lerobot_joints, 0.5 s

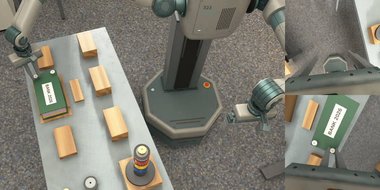R joints 22 118 -74 84 132 -50 105, 191 -844 880, 0 0 -100, 49 -87 0, 20. L joints 85 6 -62 79 79 -115 70, 639 -26 1026, 0 0 -100, 0 -100 0, 128. Torso joints 656. Base. Camera 1058 -482 1986, -54 10 -84, 12 99 4
{"right_j1.pos": 21.7, "right_j2.pos": 118.5, "right_j3.pos": -74.3, "right_j4.pos": 84.1, "right_j5.pos": 131.9, "right_j6.pos": -50.3, "right_j7.pos": 105.0, "right_grip.pos": 15, "left_j1.pos": 84.9, "left_j2.pos": 5.6, "left_j3.pos": -62.5, "left_j4.pos": 78.8, "left_j5.pos": 78.9, "left_j6.pos": -115.3, "left_j7.pos": 69.5, "left_grip.pos": 100, "t1.pos": 656.2, "forward.pos": 0.0, "left.pos": 0.0, "turn_left.pos": 0.0}

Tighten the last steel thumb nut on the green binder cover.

{"right_j1.pos": 10.4, "right_j2.pos": 120.3, "right_j3.pos": -72.4, "right_j4.pos": 84.3, "right_j5.pos": 143.5, "right_j6.pos": -45.2, "right_j7.pos": 142.0, "right_grip.pos": 0, "left_j1.pos": 85.0, "left_j2.pos": 5.6, "left_j3.pos": -62.4, "left_j4.pos": 78.8, "left_j5.pos": 79.0, "left_j6.pos": -115.3, "left_j7.pos": 69.5, "left_grip.pos": 100, "t1.pos": 655.3, "forward.pos": -0.1, "left.pos": 0.0, "turn_left.pos": 0.0}
